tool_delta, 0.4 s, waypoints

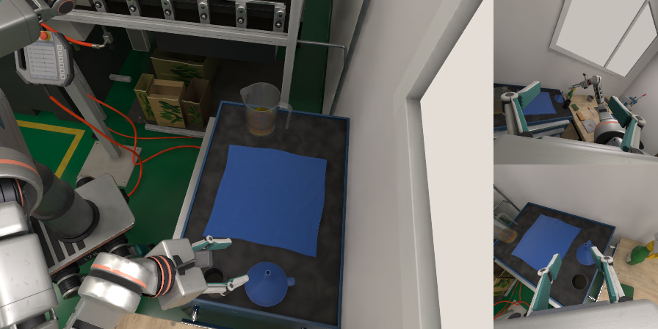R -42 703 190, 58 75 32, 43 4 -90, 70. L -443 418 681, 72 7 -69, -66 -25 -71, 144. Camera 949, -1 86 52, 100 1 0

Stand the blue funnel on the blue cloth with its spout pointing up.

R481525581488476508500 L500500500
